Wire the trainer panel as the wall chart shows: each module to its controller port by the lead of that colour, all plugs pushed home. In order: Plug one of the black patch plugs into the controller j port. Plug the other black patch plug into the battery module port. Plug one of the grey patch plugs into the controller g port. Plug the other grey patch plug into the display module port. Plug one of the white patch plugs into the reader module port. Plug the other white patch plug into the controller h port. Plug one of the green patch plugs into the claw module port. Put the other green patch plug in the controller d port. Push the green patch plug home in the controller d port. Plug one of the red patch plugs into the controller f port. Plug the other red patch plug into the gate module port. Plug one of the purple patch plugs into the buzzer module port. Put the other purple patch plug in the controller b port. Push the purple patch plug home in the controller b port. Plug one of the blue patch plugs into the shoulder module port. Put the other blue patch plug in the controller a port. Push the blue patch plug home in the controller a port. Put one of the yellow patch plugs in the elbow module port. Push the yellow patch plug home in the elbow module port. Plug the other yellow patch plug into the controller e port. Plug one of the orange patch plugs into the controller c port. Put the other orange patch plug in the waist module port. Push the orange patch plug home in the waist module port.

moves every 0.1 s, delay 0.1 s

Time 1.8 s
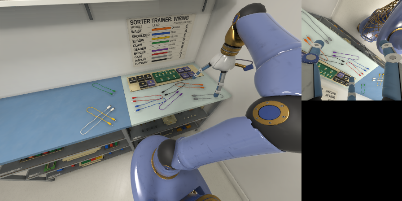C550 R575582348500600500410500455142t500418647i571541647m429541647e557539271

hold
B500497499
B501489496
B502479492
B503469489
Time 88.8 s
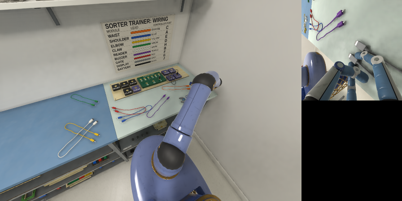C550 R569659383429570492569572508027t500528602i516508646m484508646e561577339

Rm511495494
R500500500i488496493m510497494
Ri490499495m511500495
Rm511501496
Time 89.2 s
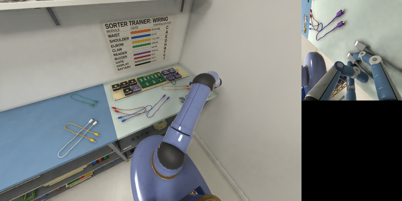C550 R569659383429570492569572508022t500528602i513504645m485504646e561577339

Ri491500496
Rm511500496
hold
hold
Rt500500497i486495492m514495492
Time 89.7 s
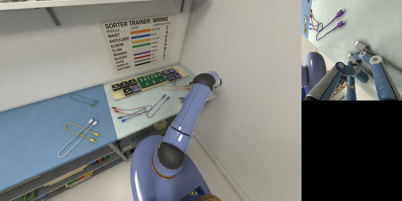C550 R569659383429570492569572508023t500528602i514505645m485506646e561577339

Rt500500498
Rt500500499
Ri487497494m514498494
Rt500500501i487498494
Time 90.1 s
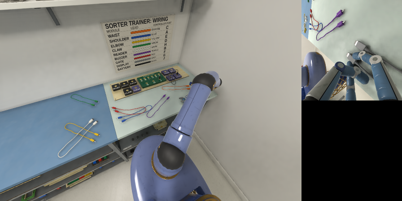C550 R569659383429570492569572508022t500528600i513503644m486503644e561577339

Rt500500502
hold
hold
hold
R497487502500501499500
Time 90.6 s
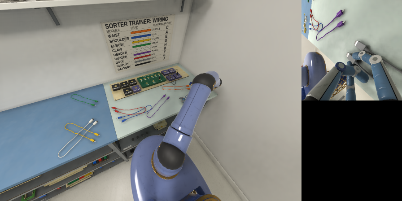C550 R569659383429570492569572508022t500528602i513503644m486503645e561577339

R494475504500504498500
R490471506500510496500
R487475507500515495500
R486481508500517494500
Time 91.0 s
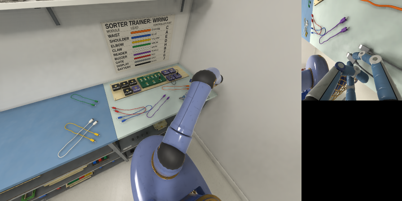C550 R567651384431572497572569503022t500528602i513503644m486503645e557570337

R487486506499518493500
R489490505498518493500
R489491505498518493500
R489492506498518493500
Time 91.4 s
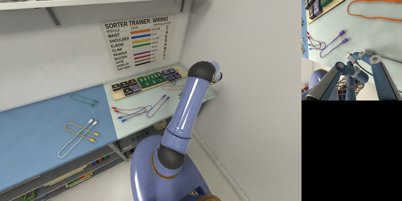C550 R562645387439578513576562483022t500528603i513503644m486503645e547557330

R489493506498519493500
R490493505498519494500
R490493505497518494500
R489493506496518494500
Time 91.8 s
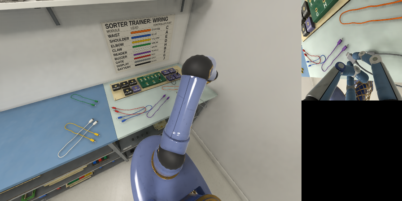C550 R558642390452584526574554460022t500528602i513503644m486503645e538549324

R488493506496518494500
R489494506496518494500
R489495507495518494500
R489495507495518495500
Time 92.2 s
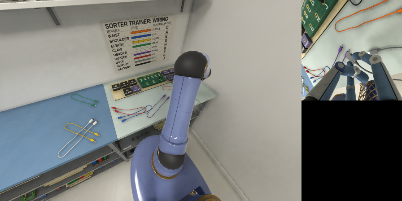C550 R553640393467589532565546439022t500528602i513503644m486503645e529543319

R489495507495518495500
R489495506494518496500
R489495507494518496500
R489495507494518496500
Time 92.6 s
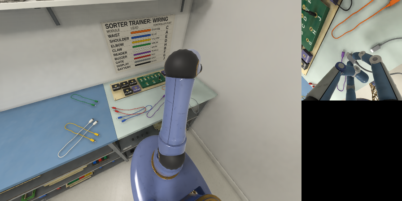C550 R549638395481593531548536421022t500528602i513503644m486503645e522541316

R489496507494519497500
R489496507493519497500
R489496507493518498500
R489496507493518498500
